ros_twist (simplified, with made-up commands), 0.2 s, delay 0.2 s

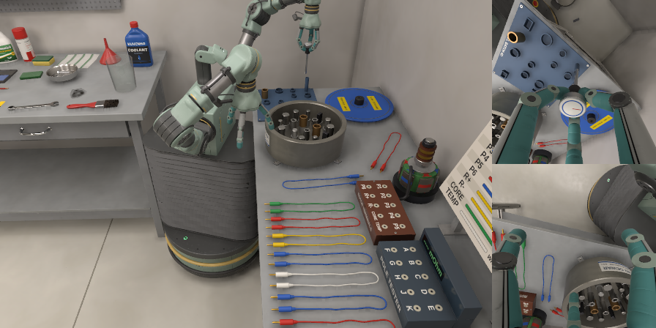R 290 -318 1035, 0 0 -100, 0 100 0, 142, tips 0 -82 147, 71 41 147, -71 41 147. L 391 329 1065, 0 -7 -100, 6 100 -7, 15, tips 0 16 145, 14 -8 145, -13 -7 145. Base. Camera 576 -1293 1707, -23 75 -63, 96 27 -2

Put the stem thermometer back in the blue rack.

right_twist: {linear: {x: 0.000, y: 0.000, z: 0.000}, angular: {x: 0.00, y: 0.00, z: 0.00}}
right_gripper: {position: 0.142}
right_thumb: {thumb_x: 0.000, thumb_y: 0.000, thumb_z: 0.000}
right_index: {index_x: 0.000, index_y: 0.000, index_z: 0.000}
right_middle: {middle_x: 0.000, middle_y: 0.000, middle_z: 0.000}
left_twist: {linear: {x: 0.002, y: -0.001, z: 0.003}, angular: {x: 0.00, y: 0.00, z: 0.00}}
left_gripper: {position: 0.000}
left_thumb: {thumb_x: 0.000, thumb_y: 0.000, thumb_z: 0.000}
left_index: {index_x: 0.000, index_y: 0.000, index_z: 0.000}
left_middle: {middle_x: 0.000, middle_y: 0.000, middle_z: 0.000}
cmd_vel: {linear: {x: 0.000, y: 0.000}, angular: {z: 0.00}}
